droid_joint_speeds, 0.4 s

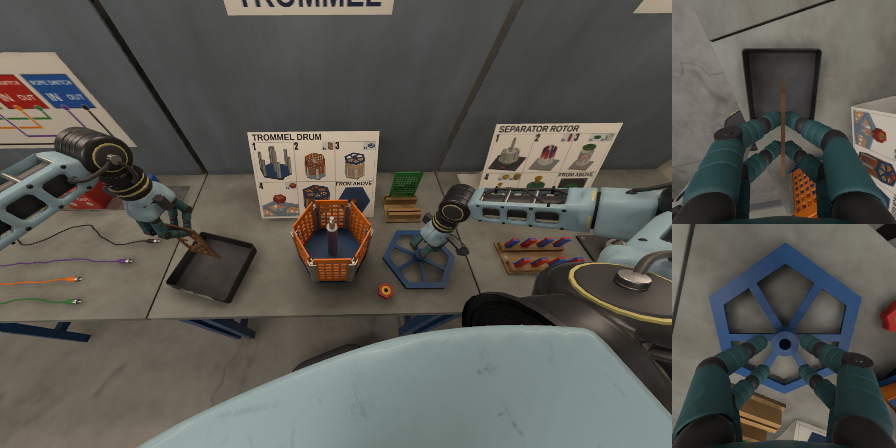R joints 58 87 -95 114 71 -57 -68, 334 -393 76, 0 0 -100, -21 98 0, 33, tips 19 -25 131, 19 25 131, -19 24 131, -19 -25 131. L joints 83 48 -87 90 -94 88 8, 520 239 241, 0 0 -100, 83 -56 0, 0, tips 19 6 131, 19 -8 130, -19 -8 130, -19 6 130. Torso joints 827. Base. Camera 120 -24 695, 52 -18 -83, -33 -94 0

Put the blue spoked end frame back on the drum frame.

[-0.08, -0.10, -0.04, -0.11, -0.06, 0.11, 0.06, 0.70, 0.000, 0.000, 0.000, 0.000, 0.000, 0.000, 0.000, 0.000, 0.000, 0.000, 0.000, 0.000, 0.00, 0.00, 0.00, 0.00, 0.00, 0.00, 0.00, 1.00, 0.000, 0.000, 0.000, 0.000, 0.000, 0.000, 0.000, 0.000, 0.000, 0.000, 0.000, 0.000, 0.000, 0.000, 0.000, 0.000]
